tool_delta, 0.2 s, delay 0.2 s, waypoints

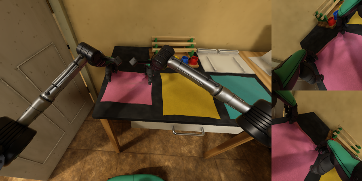R 68 433 453, 0 100 0, -13 0 99, 56, tips 15 11 124, 21 82 126, 4 82 125, -13 83 121, -27 84 109. L -121 431 468, 0 100 0, -28 0 -96, 55, tips 15 -11 125, 21 -82 126, 4 -82 125, -13 -83 122, -27 -84 109. Base. Head -3 42. Camera 1279, 1 77 64, 100 -1 0

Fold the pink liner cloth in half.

R503501507500500499501t500499500i500500500m500500500r500500500l500500500 L500500508500500500499t500501500i500500500m500501500r500500500l500500500 B500500499 E498499
